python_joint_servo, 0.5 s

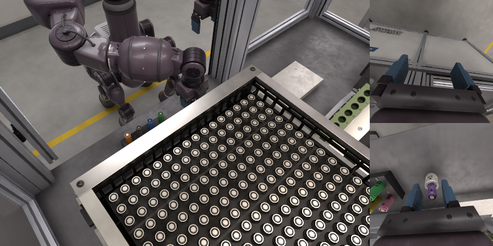R joints 85 46 -62 77 -103 87 -132, 753 -156 58, -1 1 -100, 0 100 1, 44. L joints 71 52 -50 127 74 -103 83, 517 120 109, 0 0 -100, 0 100 0, 94. Torso joints 158. Camera 1160 -542 744, -43 37 -82, 64 77 2
right.servo_j([1.483, 0.805, -1.082, 1.350, -1.800, 1.514, -2.309])
right.gripper.move(0.044)
left.servo_j([1.236, 0.911, -0.870, 2.225, 1.288, -1.804, 1.451])
left.gripper.move(0.094)
torso.move(0.158)

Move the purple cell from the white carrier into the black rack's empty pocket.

right.gripper.move(0.000)
